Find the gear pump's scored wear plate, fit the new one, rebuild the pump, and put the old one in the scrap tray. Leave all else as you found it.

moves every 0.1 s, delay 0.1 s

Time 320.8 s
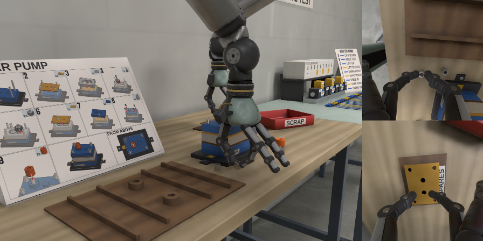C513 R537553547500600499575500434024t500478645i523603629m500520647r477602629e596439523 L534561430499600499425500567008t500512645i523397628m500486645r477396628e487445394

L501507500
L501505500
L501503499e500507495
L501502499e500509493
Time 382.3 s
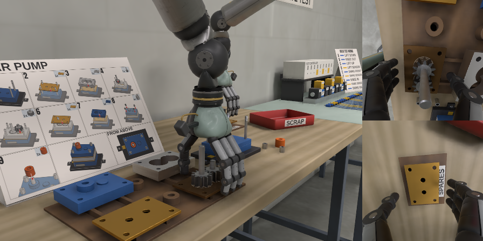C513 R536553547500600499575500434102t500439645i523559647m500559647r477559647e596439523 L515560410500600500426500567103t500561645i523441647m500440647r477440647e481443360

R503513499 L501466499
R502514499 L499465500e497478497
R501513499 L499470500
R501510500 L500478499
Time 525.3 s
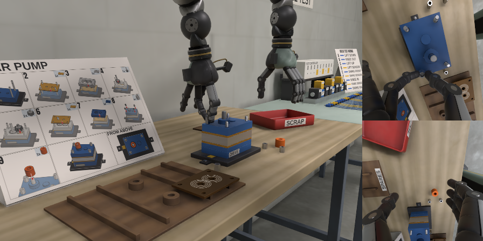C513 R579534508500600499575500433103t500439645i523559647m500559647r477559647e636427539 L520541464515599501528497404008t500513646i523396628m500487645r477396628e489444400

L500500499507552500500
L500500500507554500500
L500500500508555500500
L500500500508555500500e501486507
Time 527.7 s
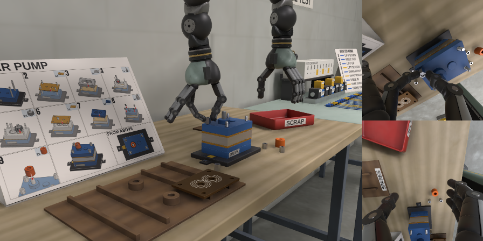C513 R579535508500600499575500433103t500439645i523559647m500559647r477559647e636427539 L521541465513599502599487508009t500514647i523396628m500487644r477396628e493419411

L502500499501512500500t500493498
Lt500493496
hold
hold
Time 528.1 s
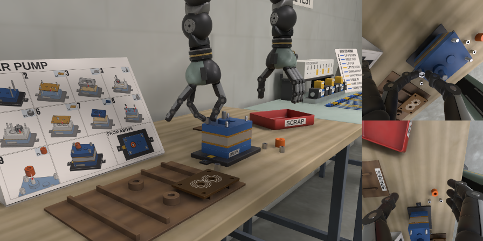C513 R579535508500600499575500433103t500439645i523559647m500559647r477559647e636427539 L521541465513599501599487498009t500513646i523396628m500486645r477396628e493419412

Lt500500499m500507497
Lt500500501m500503499
Lm500499500
L501500499500498500500t500499500
L501500499500493500500t500500499m500499500
L501500499499486500500t500501499
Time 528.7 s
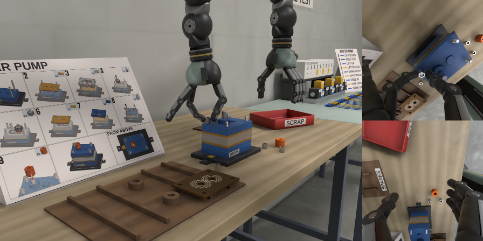C513 R579535508500600499575500433103t500439645i523559647m500559647r477559647e636427539 L521541465513599502599487502012t500514646i523396628m500484645r477396628e493419411

L500500498496470499500t500504500m500498500
L500499498493453499500t500506500m500494501
L500499498492446500500t500507499i500501501m500493501r500501501
L500499499493445500500t500505499m500495501
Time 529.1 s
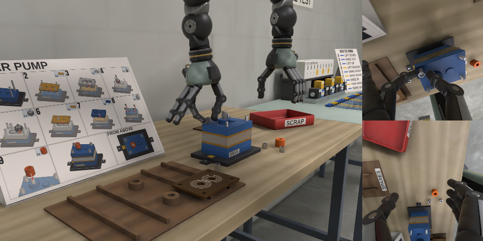C513 R579535508500600499575500433103t500439645i523559647m500559647r477559647e636427539 L521541466513599501579489561022t500518646i523396628m500479646r477396628e491425408

L501500499493445500500m500498501
L500500499492444500500t500501500m500501501
L500499500493446500500
L500499499493446500500m500503500
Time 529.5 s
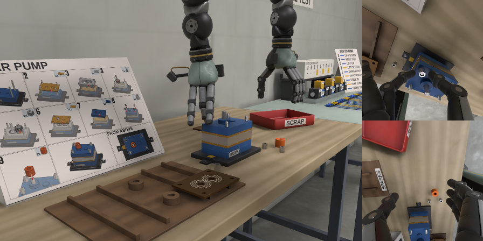C513 R579534508500600499575500433103t500439645i523559647m500559647r477559647e636427539 L521541466513599501517497599026t500521645i523397629m500478647r477397629e490431405

L500499499492445500500m500503500
L500499499492444499500
L500497498493445500500e500511497
L500495498493445500500
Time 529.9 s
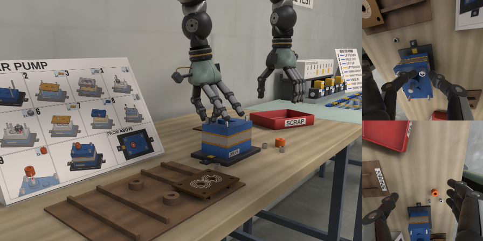C513 R579535508500600499575500433103t500439645i523559647m500559647r477559647e636427539 L520541466513599500429509570023t500521645i523397629m500481647r477397629e489439402

L500495499493446500500
L500497498492444499500
L500498498492444499500e501506499
L500499498492444500500e501500502
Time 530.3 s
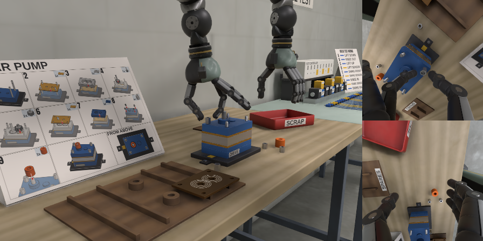C513 R579534508500600499575500433103t500439645i523559647m500559647r477559647e636427539 L519540466514599500401514493022t500521645i523397629m500481647r477397629e489443400

L501501498493446500500
L501503498493446500500e501504501
L501504498492444500500e501501501
L501502499492444500500e501500501
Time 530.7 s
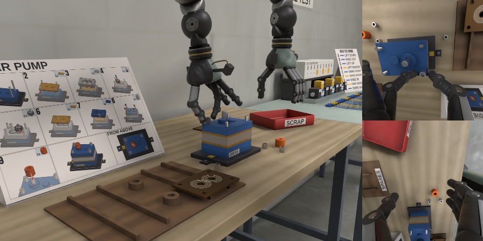C513 R579535508500600499575500433103t500439645i523559647m500559647r477559647e636427539 L519541465514599500440508420022t500521645i523397629m500481647r477397629e489444400

L501501498493445499500e501503501
L501500498493445500500e501504500
L501500498493445500500e500501499
L501499499493447499500
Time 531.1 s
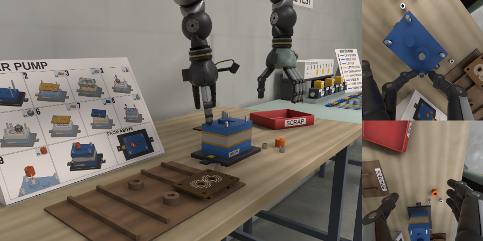C513 R579535508500600499575500433103t500439645i523559647m500559647r477559647e636427539 L520542464514599501519498402022t500521645i523397629m500481647r477397629e489445399

L500499499495462499500
L500500498497479500500
L500499499499491500500
hold
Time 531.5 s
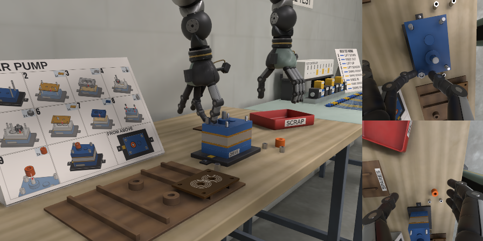C513 R579535508500600499575500433103t500439645i523559647m500559647r477559647e636427539 L520541464515599501555493417022t500521645i523397629m500481647r477397629e489447399

hold
Lt500492500i500499499m500504501r500499499
Lm500510497
hold
Lm500510497
